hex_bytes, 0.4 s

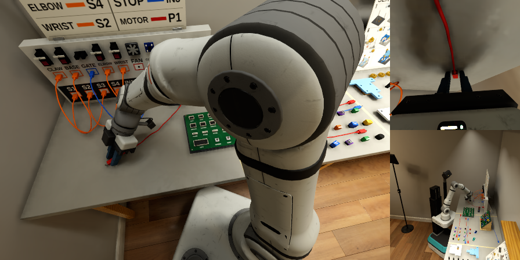R -269 482 214, -47 79 -40, 65 0 -76, 22. Base. Head 21 56. Camera 498, 0 83 56, 100 0 0

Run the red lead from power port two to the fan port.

7FD80180B7FC7EE803FFE800800800800800
